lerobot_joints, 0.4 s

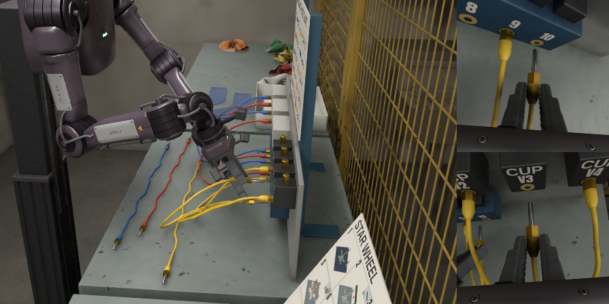R joints 4 0 24 111 -59 -77 38, 526 -304 204, 54 -1 -84, -2 -100 -1, 14. L joints 38 0 -77 65 -9 -40 101, 533 -189 80, 54 -42 -73, -1 -87 49, 14. Torso joints 926. Base. Camera 546 -1401 771, -4 91 -42, 100 6 2
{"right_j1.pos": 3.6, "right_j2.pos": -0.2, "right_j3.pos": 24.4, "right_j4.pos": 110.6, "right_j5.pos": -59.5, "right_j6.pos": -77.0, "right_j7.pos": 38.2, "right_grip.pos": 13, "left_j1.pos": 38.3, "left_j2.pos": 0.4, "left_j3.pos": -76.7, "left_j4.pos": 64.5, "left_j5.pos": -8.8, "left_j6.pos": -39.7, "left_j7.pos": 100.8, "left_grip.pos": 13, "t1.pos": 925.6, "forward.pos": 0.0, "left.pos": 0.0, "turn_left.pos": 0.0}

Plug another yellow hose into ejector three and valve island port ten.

{"right_j1.pos": 3.1, "right_j2.pos": 3.7, "right_j3.pos": 20.7, "right_j4.pos": 108.7, "right_j5.pos": -55.4, "right_j6.pos": -74.6, "right_j7.pos": 38.7, "right_grip.pos": 0, "left_j1.pos": 38.0, "left_j2.pos": -2.0, "left_j3.pos": -77.1, "left_j4.pos": 59.5, "left_j5.pos": -7.6, "left_j6.pos": -36.7, "left_j7.pos": 100.0, "left_grip.pos": 0, "t1.pos": 925.6, "forward.pos": 0.1, "left.pos": 0.0, "turn_left.pos": 0.0}
